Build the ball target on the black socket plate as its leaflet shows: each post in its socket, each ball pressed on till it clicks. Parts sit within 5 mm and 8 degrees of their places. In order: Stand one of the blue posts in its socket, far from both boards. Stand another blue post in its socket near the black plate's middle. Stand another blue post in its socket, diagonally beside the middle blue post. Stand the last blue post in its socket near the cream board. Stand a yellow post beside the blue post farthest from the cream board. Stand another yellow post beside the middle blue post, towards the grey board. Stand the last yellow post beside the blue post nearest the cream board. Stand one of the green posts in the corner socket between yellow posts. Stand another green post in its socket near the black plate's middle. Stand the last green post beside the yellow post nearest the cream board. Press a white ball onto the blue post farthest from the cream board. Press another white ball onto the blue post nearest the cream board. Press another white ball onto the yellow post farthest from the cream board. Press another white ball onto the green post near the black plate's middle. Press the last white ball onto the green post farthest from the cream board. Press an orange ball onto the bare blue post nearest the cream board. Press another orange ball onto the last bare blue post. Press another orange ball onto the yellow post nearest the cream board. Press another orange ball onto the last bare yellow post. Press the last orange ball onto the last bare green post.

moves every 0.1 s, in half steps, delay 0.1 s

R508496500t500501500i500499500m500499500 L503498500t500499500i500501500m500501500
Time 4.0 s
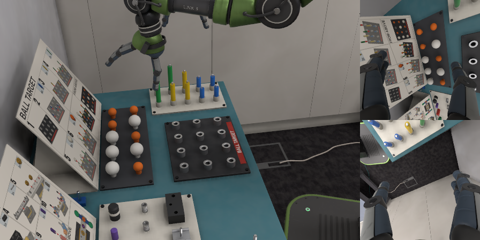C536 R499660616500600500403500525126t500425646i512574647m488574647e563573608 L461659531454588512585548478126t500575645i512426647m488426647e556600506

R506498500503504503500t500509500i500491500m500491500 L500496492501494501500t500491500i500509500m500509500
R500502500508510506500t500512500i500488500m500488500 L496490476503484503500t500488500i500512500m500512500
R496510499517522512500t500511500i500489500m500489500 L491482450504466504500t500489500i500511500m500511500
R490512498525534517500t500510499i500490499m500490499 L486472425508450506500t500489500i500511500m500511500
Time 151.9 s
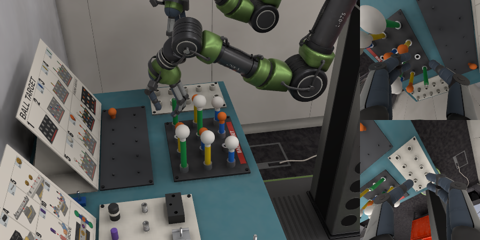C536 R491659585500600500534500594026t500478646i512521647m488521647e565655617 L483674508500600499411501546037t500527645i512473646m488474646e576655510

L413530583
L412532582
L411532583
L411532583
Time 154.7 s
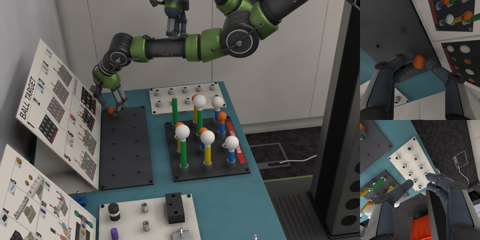C536 R491659585500600500534500594026t500478646i512521647m488521647e565655618 L437701549500600500411500546019t500518645i512482646m488482647e537629526

L540422487t500483492
L568424476t500483493m500516494
L590434469i500514495
L604446464
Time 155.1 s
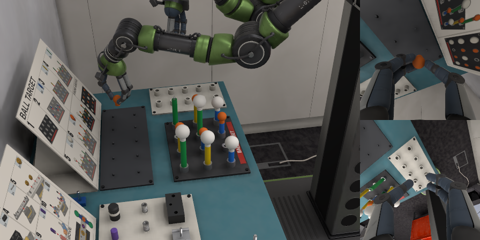C536 R491659585500600500534500594026t500478646i512521647m488521647e565655618 L445688547499600500411499546017t500517644i512483646m488482646e545637525

L608452463
L610454464
L610454464
L610452464
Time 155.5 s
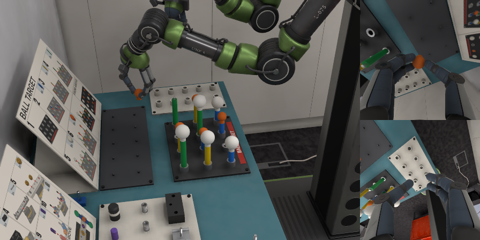C536 R491659585500600500534500594026t500478646i512521647m488521647e565655618 L464679540499600500411499546017t500517644i512483646m488482646e560648521

L608454463
L604456467
L593464469
L565486479
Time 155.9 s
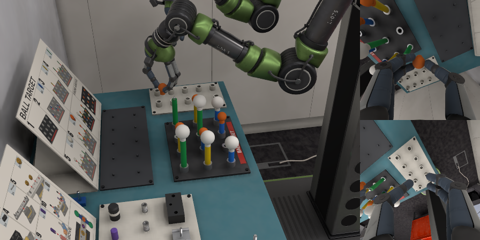C536 R491659585500600500534500594026t500478646i512521647m488521647e565655618 L483671534499600500411499546017t500517644i512483646m488482646e574654518

L538510488
L516516496
Lt500489497i500510497m500512496
L503502500t500490497
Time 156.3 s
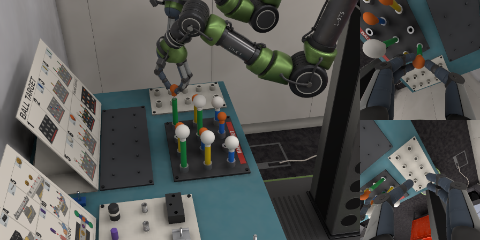C536 R491659585500600500534500594026t500478646i512521647m488521647e565655618 L489672532500600500411500546017t500517644i512483646m488482646e581656516

L503500500
Lt500488496m500511496
hold
L501502499
L501506499
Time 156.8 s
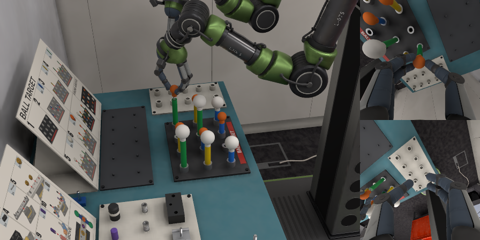C536 R491659585500600500534500594026t500478646i512521647m488521647e565655617 L489672531500600500411500546017t500518645i512483646m488483646e581656516

L501514499
L503522500
L503528500
L503528500
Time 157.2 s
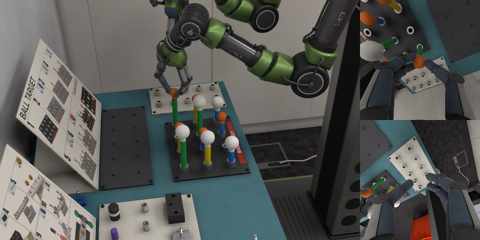C536 R491659585500600500534500594026t500478646i512521647m488521647e565655618 L489675531500600500411500546017t500518645i512483646m488483646e582656516

L503524500t500487495i500510496m500511496
Lt500485494i500511496m500513496
Lt500483493i500512496m500514496
Lt500482492i500513495m500515495
